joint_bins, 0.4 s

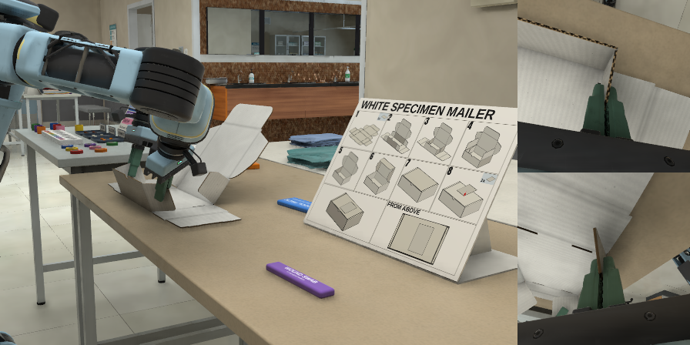R joints 101 58 -97 122 89 -50 118, 400 -152 53, 0 51 -86, -86 -44 -27, 2. L joints 121 26 -116 96 -68 74 -120, 441 123 60, -31 -2 -95, 2 100 -2, 2. Torso joints 424. Base. Camera -138 -1355 331, 54 82 -17, 83 -55 0

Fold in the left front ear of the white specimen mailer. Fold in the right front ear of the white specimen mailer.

132 119 130 118 141 114 106 0 129 105 127 120 119 148 101 0 128 128 128 128
